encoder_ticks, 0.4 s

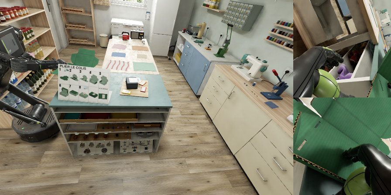R joints 82 29 -101 79 97 -38 -19, 546 -46 877, 0 0 -100, 44 90 0, 96, tips 15 -12 123, 21 106 124, 4 107 125, -13 107 121, -28 104 102. L joints -20 21 -12 102 -26 -1 150, 431 171 805, 64 -77 0, -71 -59 38, 78, tips 15 0 124, 21 -93 125, 4 -93 125, -12 -93 121, -28 -94 107. Torso joints 443. Base. Camera 1001 -1382 1701, 21 75 -63, 98 -17 12
2978,2373,896,2948,3154,1614,1828,96,15,-12,123,21,106,124,4,107,125,-13,107,121,-28,104,102,1820,2284,1907,3204,1750,2040,3751,78,15,0,124,21,-93,125,4,-93,125,-12,-93,121,-28,-94,107,443,0,0,2048

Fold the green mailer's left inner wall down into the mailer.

2977,2366,891,2938,3155,1605,1829,96,15,-11,123,21,105,124,4,107,126,-13,107,121,-28,104,102,1813,2372,1874,3341,1895,1897,3720,78,15,0,124,21,-93,125,4,-93,125,-12,-93,121,-28,-95,107,443,0,0,2048
